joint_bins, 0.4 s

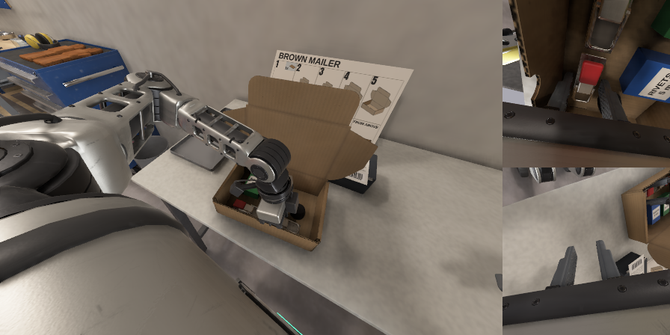R joints 70 80 -62 125 -66 78 -139, 330 -225 1011, -2 49 -87, -5 87 49, 30. L joints 78 47 -100 133 68 -69 12, 300 94 868, 5 -24 -97, 97 23 0, 39. Torso joints 410. Base. Head 36 48. Camera 104 46 1282, 54 39 -74, 59 -81 0

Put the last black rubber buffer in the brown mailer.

128 128 128 128 128 128 128 70 136 130 135 132 141 122 128 91 128 128 128 128 128 128
